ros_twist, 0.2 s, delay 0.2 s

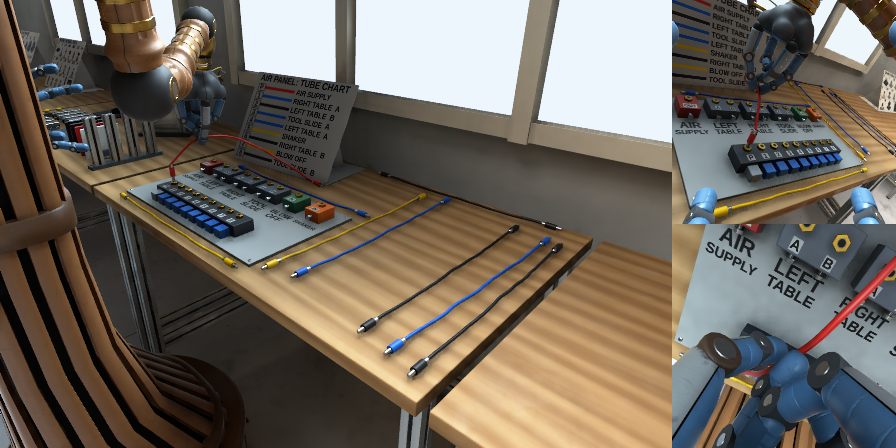R 391 145 156, -5 12 -99, -29 -95 -10, 2, tips 0 -10 178, -26 0 114, 0 12 180, 12 0 157. L 122 298 244, 84 -55 2, -19 -26 95, 195, tips 0 110 179, 110 0 179, 0 -110 179, -110 0 179. Camera -220 -1006 505, 63 64 -44, 72 -70 0

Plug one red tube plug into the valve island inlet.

right_twist: {linear: {x: 0.000, y: 0.000, z: 0.000}, angular: {x: 0.00, y: 0.00, z: 0.00}}
right_gripper: {position: 0.000}
right_thumb: {thumb_x: 0.000, thumb_y: 0.000, thumb_z: 0.000}
right_index: {index_x: 0.000, index_y: 0.000, index_z: 0.000}
right_middle: {middle_x: 0.000, middle_y: 0.000, middle_z: 0.000}
right_ring: {ring_x: 0.000, ring_y: 0.000, ring_z: 0.000}
left_twist: {linear: {x: 0.000, y: 0.000, z: 0.000}, angular: {x: 0.00, y: 0.00, z: 0.00}}
left_gripper: {position: 0.195}
left_thumb: {thumb_x: 0.000, thumb_y: 0.000, thumb_z: 0.000}
left_index: {index_x: 0.000, index_y: 0.000, index_z: 0.000}
left_middle: {middle_x: 0.000, middle_y: 0.000, middle_z: 0.000}
left_ring: {ring_x: 0.000, ring_y: 0.000, ring_z: 0.000}
